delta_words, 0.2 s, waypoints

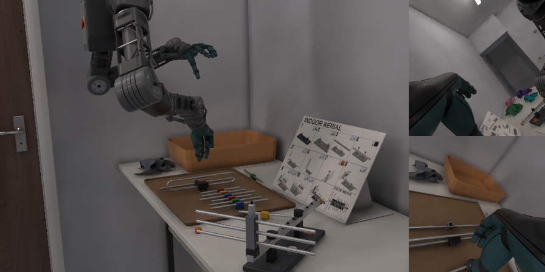R -27 423 1742, 2 100 2, 36 -2 93, 29, tips 15 25 124, 24 68 125, 7 69 126, -10 40 66. L -8 120 1973, 42 71 -56, -42 70 57, 96, tips 15 12 123, 21 -106 124, 4 -106 125, -13 -107 122. Base. Camera 579, -1 20 98, 100 4 0

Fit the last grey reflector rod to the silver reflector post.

R left 9 down 28 away 60 tipnear 1 ccw 19 close 1t500500500i500500500m500501500r500500500 L right 0 tipaway 0 B500500500
